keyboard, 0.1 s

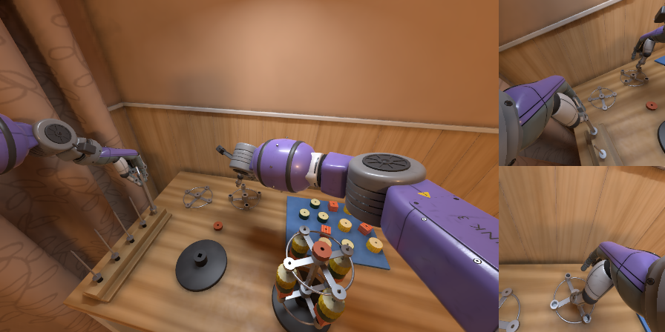R -18 429 532, -30 93 22, 60 0 80, 34, tips 15 13 125, 15 80 126, 6 44 75, -10 40 66. L -328 351 426, 25 97 -6, -22 0 -98, 0, tips 15 -40 124, 16 -58 125, 7 -44 64, -10 -42 57. Base. Camera 533, 0 57 82, 100 0 0

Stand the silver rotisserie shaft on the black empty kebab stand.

L> r8 middle 0 -1 -1 ring 0 -1 -1
